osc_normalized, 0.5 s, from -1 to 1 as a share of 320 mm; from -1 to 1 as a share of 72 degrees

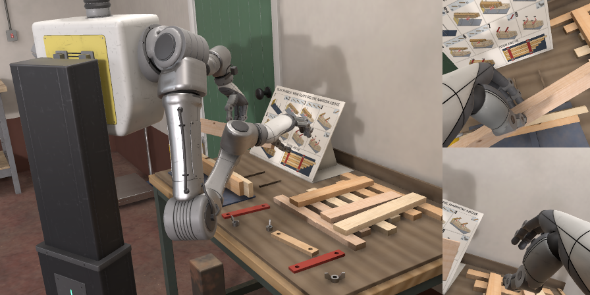R 465 -333 234, 70 -17 -69, 54 -50 67, 54, tips 13 16 134, 25 86 135, 7 86 136, -11 86 131. L 549 -63 232, -45 -2 -90, -87 25 43, 13, tips 16 -36 134, 25 -65 135, 6 -65 135, -11 -64 131. Base. Camera -906 -996 716, 79 54 -31, 54 -84 -8

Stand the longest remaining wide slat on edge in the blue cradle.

[-0.053, -0.377, -0.107, 0.227, 0.124, -0.400, -0.04, 0.000, 0.000, 0.000, 0.000, 0.000, 0.000, 0.000, 0.000, 0.000, 0.000, 0.000, 0.000, -0.071, 0.311, -0.073, -0.093, -0.291, -0.154, 1.00, 0.003, -0.010, -0.003, -0.001, 0.006, -0.003, 0.001, 0.004, -0.004, 0.000, 0.000, 0.000, 0.000, 0.000, 0.000]
